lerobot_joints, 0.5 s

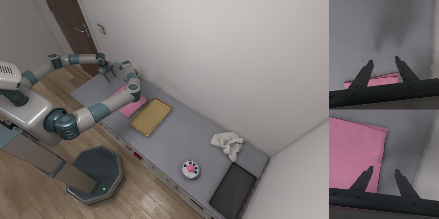R joints 76 19 -88 67 -107 79 -30, 748 -122 86, 10 -1 -99, 98 -18 10, 68. L joints 74 22 -85 75 -110 79 133, 729 118 87, 13 -2 -99, 97 -18 13, 69. Torso joints 785. Base. Camera -68 -886 1283, 49 27 -83, 47 -89 -1
{"right_j1.pos": 75.5, "right_j2.pos": 19.0, "right_j3.pos": -87.8, "right_j4.pos": 67.4, "right_j5.pos": -106.9, "right_j6.pos": 79.0, "right_j7.pos": -29.6, "right_grip.pos": 53, "left_j1.pos": 73.7, "left_j2.pos": 22.0, "left_j3.pos": -85.5, "left_j4.pos": 74.6, "left_j5.pos": -109.6, "left_j6.pos": 79.1, "left_j7.pos": 132.8, "left_grip.pos": 54, "t1.pos": 784.6, "forward.pos": 0.0, "left.pos": 0.0, "turn_left.pos": 0.0}

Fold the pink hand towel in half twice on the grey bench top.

{"right_j1.pos": 74.9, "right_j2.pos": 14.5, "right_j3.pos": -85.4, "right_j4.pos": 59.5, "right_j5.pos": -104.6, "right_j6.pos": 82.3, "right_j7.pos": -11.5, "right_grip.pos": 50, "left_j1.pos": 73.9, "left_j2.pos": 23.8, "left_j3.pos": -87.4, "left_j4.pos": 81.8, "left_j5.pos": -107.0, "left_j6.pos": 80.4, "left_j7.pos": 115.4, "left_grip.pos": 54, "t1.pos": 784.6, "forward.pos": 0.0, "left.pos": 0.0, "turn_left.pos": 0.0}
